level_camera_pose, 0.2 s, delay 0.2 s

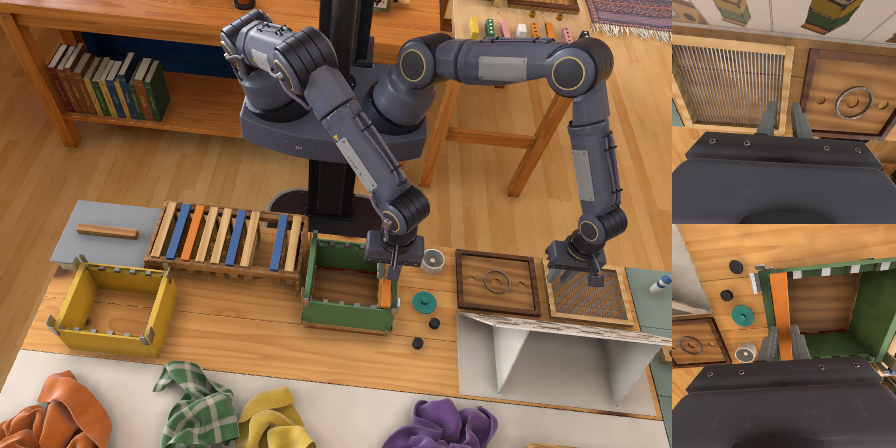R 166 975 557, 0 100 -1, -100 0 9, 18. L 583 1062 607, 0 100 0, -100 0 9, 21. Camera 1122, 5 82 57, 100 -6 0
R542744389500600499400500509018 L646766402500600500400500509021

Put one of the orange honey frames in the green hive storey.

R540745390499600496400500510009 L646765402500600500400500509031
